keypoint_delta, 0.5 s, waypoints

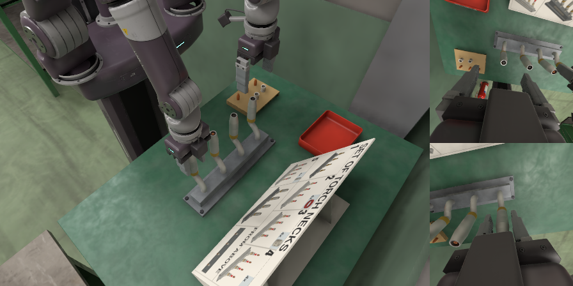R -81 581 373, 0 100 0, -67 0 -74, 42. L 82 467 556, 0 100 0, -67 0 -74, 94. Base. Camera 1581, -4 80 60, 100 5 0

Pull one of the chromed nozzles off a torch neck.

R500500500481500479519500520 L500500499 B501500500
